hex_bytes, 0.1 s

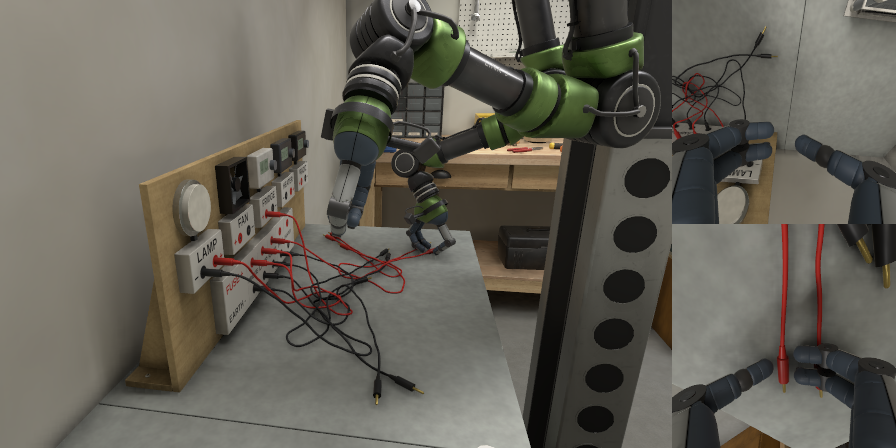R 235 449 1066, 5 100 5, -65 0 76, 19, tips 0 -19 130, 12 18 131, -12 16 129. L 1 177 493, -22 97 4, -18 0 -98, 20, tips 0 19 129, 12 -18 130, -12 -18 130. Base. Camera 1252, -1 33 95, 100 2 0

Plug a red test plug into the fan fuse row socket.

8017EC7E3809808825D5B8008008008008008008008008007FC7FF802800800800D68800800800800800800800800800800800800
